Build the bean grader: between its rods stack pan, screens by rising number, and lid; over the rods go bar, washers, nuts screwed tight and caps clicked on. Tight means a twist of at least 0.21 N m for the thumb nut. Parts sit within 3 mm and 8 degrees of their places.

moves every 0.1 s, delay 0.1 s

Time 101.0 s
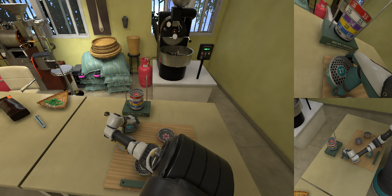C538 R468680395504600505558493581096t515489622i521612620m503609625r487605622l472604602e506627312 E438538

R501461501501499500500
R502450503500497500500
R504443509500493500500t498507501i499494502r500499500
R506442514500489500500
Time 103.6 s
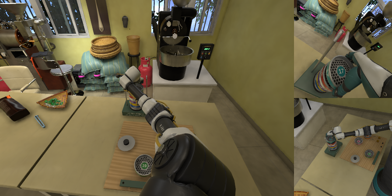C539 R479631442501600507509493599096t515488622i521611620m504608625r487604622l472604602e513598342 E438538

hold
hold
R501503499
R501508499
R500510498
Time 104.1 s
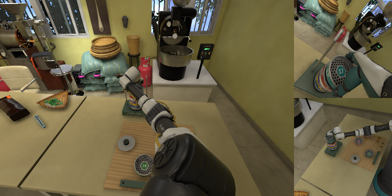C539 R479631442501600507509493599096t515488622i522611620m504608625r487605622l472604602e512598342 E438538

R500508498
R501507498
R501506498
hold
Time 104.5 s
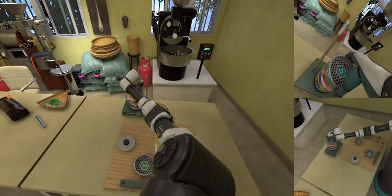C539 R479636442501600507509493599096t515488622i522611620m504608625r487605622l472604602e512599341 E438538

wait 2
Rt500505501i499496501m500492501
Rt500502501i500499501m500497501
Rt500499499i500501499m500501499r500501500l500501499
R501498498t500497498i500503498m500503498r500504499l500503498
R501490498t500496498i500505497m500505497r500506497l500506496
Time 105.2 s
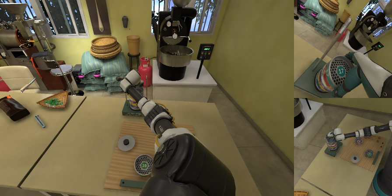C538 R479637442501600507509493599096t515487621i522613620m504609625r487605622l472604603e512599341 E438538

R500479497t502486494i499513491m500514490r500513492l500513490
R498468487t500488495i499510493m500511492
R496466474t500491495i499504497m500508494
R495474459t497496497i500499501r500507495
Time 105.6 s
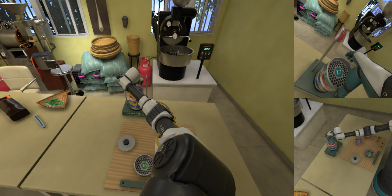C539 R479630440501600507509493599096t516476617i521623613m504621616r487616616l473612596e514598341 E438538

R495484448t500497498l499504497
R496494443
R497501441499500501500l499504496
R500509442l499503497
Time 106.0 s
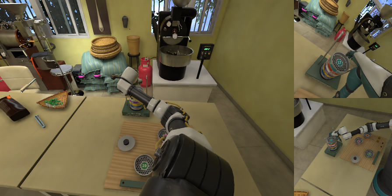C538 R477624423502600508509492599096t514471614i521622613m504623615r487623611l472616593e531599340 E438538

R503515445
R505522451
R507527458
R510533463499499500500e522454507
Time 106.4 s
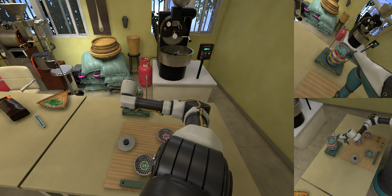C538 R478629402501600508509492599096t515471614i521622614m504623615r487623611l471619590e550588339 E438538

R512539464e519481496
R514541464e517517482
R516540464e518541469
R517536462e519541464
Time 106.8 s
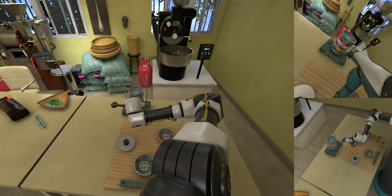C538 R483644387501600508509492599096t515471614i521622614m504623615r487623611l471619590e559582337 E438538

R519535459e519538458
R520531458e519532458
R520528459e518526456
R517521465
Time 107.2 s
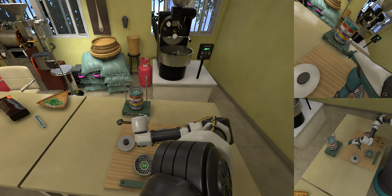C538 R491658372501600508509492599096t515471614i521622614m504623615r487623611l471619590e566598321 E438538

R512514474
R506507485
R501503493499501500500
hold
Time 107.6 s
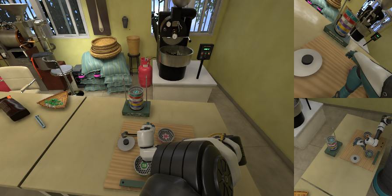C538 R497665361501600508509492599096t515471614i521622614m504623615r487623611l471619590e571605309 E438538

R498499500
hold
B499500500
B495498500
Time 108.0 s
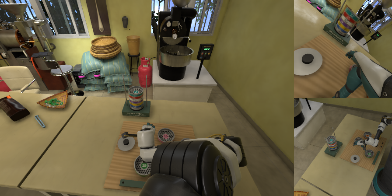C538 R497665361501600507509493599096t515471614i521622614m504623615r487623611l471619590e571605308 E438538

B489495500
B481493500
B474490500
B469487500
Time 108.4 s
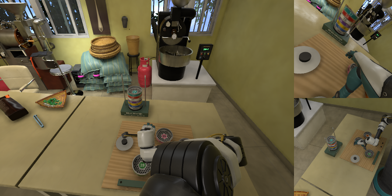C538 R498666361501600507509493599096t515471614i521622614m504623615r487623611l471619590e573605308 E438538

B464486500
B459484500
B456482500
B455482500
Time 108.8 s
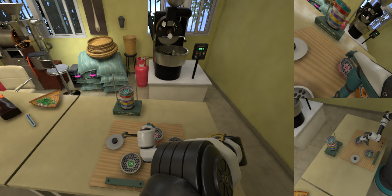C538 R497665361501600507509493599096t515471614i521622614m504623615r487623611l471619590e574605308 E438538

B454482501
B454482501
B456482500
B458483500
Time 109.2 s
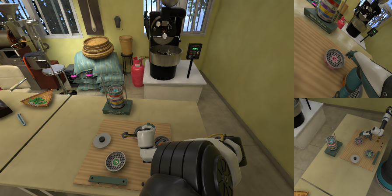C538 R497665361500600507509493599096t515471614i521622614m504623615r487623611l471619590e571605309 E438538

B462485500
B467487500
B473489500
B480492500
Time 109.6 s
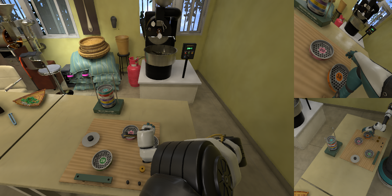C538 R496665361500600507509493599096t515471614i521622614m504623615r487623611l471619590e569605308 E438538

B486495500
B493497500
hold
hold
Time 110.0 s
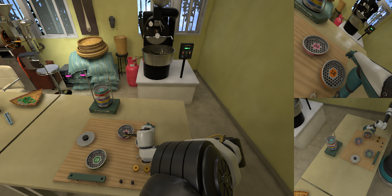C538 R496665361500600507509493599096t515471614i521622614m504623615r487623611l471619590e569606308 E438538

hold
hold
hold
R498506500
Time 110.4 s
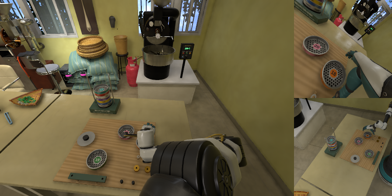C538 R497665361501600507510493599096t515471614i521622614m504623615r487623611l471619590e571605308 E438538

R496513501
R495519501
R496520501
R498521500
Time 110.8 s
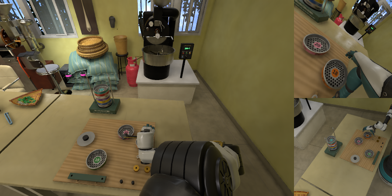C538 R496670361501600507509493599096t515471614i521622614m504623615r487623611l471619590e568611303 E438538

R498519500
R499517500
R498514500
R499508500
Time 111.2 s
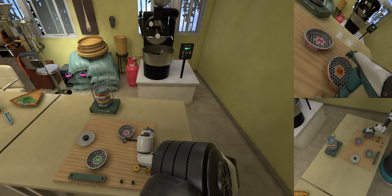C538 R496677362501600507509493599096t515471614i521622614m504623615r487623611l471619590e564617297 E438538

hold
hold
R499499499
hold
Rt500505503i500495504m500495504r500496504l501496504
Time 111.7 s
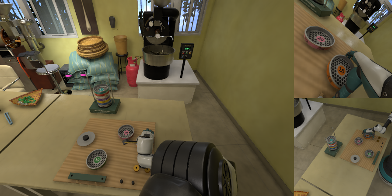C538 R496681362501600507509493599096t515471614i521622614m504623615r487623611l471619590e563619295 E438538

hold
Ri500495504m500494504r500495504
Rt500502501i500494504m500494504r500493504l500495504
Ri500494504m500494504r500493504l500495504
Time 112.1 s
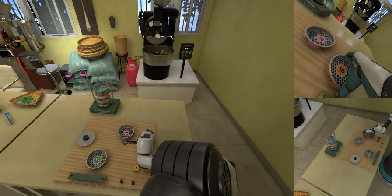C538 R496681362501600507509493599096t515475616i521618617m504618619r487619615l472615594e563619295 E438538

Ri500499500m500494503l500495504
Rt500496497m500494503r500495503l500495504
Rm500494503r500495503l500495503
Rr500495503l500494504
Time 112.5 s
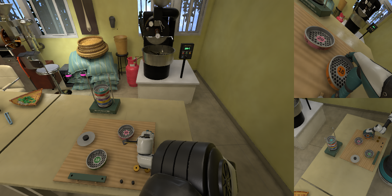C538 R496681362501600507509493599096t515476616i521615619m504611623r487612619l472610599e563619295 E438538

Rt500501501m500500499l500498501
Rt500506503i500497501m500500499
Rt500511505i500495502m500499499
Rt500514505i500492503m500496501
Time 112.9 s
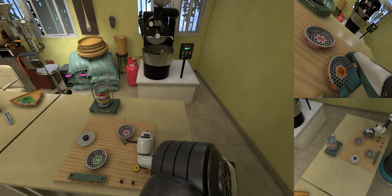C538 R496681362501600507509493599096t515475616i521616618m504608624r487607622l472605602e563619295 E438538

Rt500512504i500493503m500496501r500499500l500499501
Rt500509503m500496502
Ri500495503m500494502r500498500l500498502
Rt500506502i500494503m500493502r500498500
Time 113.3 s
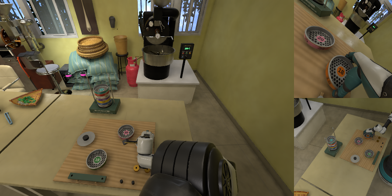C538 R496681362501600507509493599096t515487620i521610620m504607624r487607622l472605602e563619295 E438538

Rt500507501i499492503m500492501r500497500l500498501
Rt500507502i499491504l500499501
Rr500498500
Rt499507502i500491503
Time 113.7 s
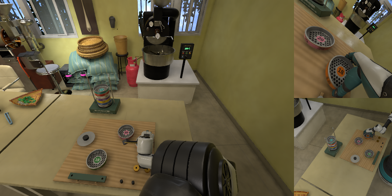C538 R496680362501600507509493599096t515487621i521611621m504606625r487603622l472601604e563619295 E438538

R499499500
R499492499
R498483499
R498472500
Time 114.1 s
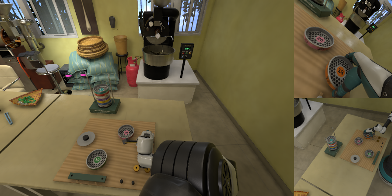C538 R496679362501600507509493599096t515486621i521610621m504606625r487603622l472601604e564618296 E438538

R499465500
R498468499500499499500
R498476499
R498487499
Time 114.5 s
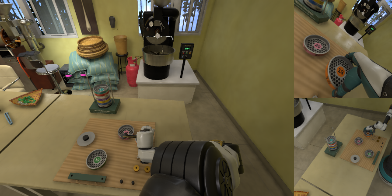C538 R496667362501600507509493599096t515487621i521610621m504606625r487603622l472601604e569610305 E438538

hold
hold
Rt498508501m501493501
hold
R498499500
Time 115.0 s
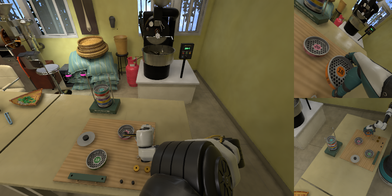C538 R496665362501600507509493599096t515487621i521610621m504606625r487603622l472601604e570606308 E438538

R497499501
hold
hold
hold
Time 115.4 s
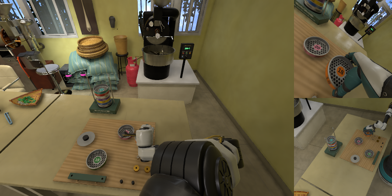C538 R496665362501600507509493599096t515488621i522610621m504606625r487603622l472601604e569607308 E438538

B501500500
B507503500
B516506500
B525510500
B533513500
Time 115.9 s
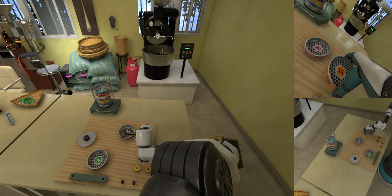C538 R495665362501600507509493599096t515488621i522610621m504606625r487603622l472601604e566607308 E438538

B539516500
B545517500
B548519500
B550520500
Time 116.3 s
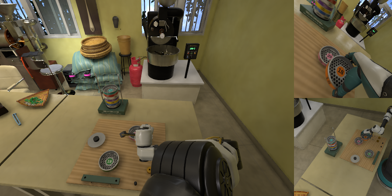C538 R495665362501600507509493599096t515488621i522610621m504606625r487603622l472601604e568608308 E438538

B549519500
B547518500
B543517500
B538515500
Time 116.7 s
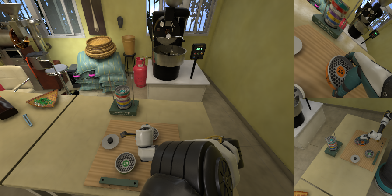C538 R496665362501600507509493599096t515488621i522610621m504606625r487603622l472601604e567607308 E438538

Rt499506501i498491503m501492501 B531512500
R501498499 B522509500
B514506500
hold
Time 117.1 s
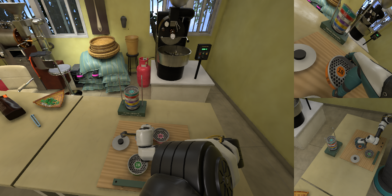C538 R496665362502600507509493599096t515487621i521610621m504606625r487603622l472601604e570606308 E438538

hold
hold
hold
hold
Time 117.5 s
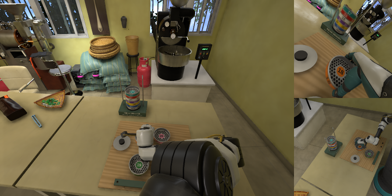C538 R496665362501600507509493599096t515487621i521610621m504606625r487603622l472601604e570606309 E438538

hold
hold
hold
hold
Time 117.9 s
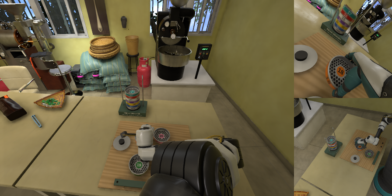C538 R496665362501600507509493599096t515487621i521610621m504606625r487603622l472601604e569607308 E438538

R495493507
R489485516
R482476528500499500500
R478471535
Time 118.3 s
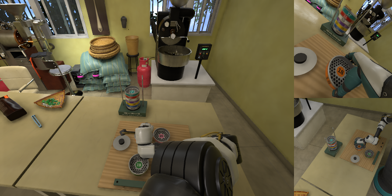C538 R494663365501600507509493599096t515487621i521610621m504606625r487603622l472601604e568604313 E438538

R475466541
R475465542
R475463542500499500500
R476463541
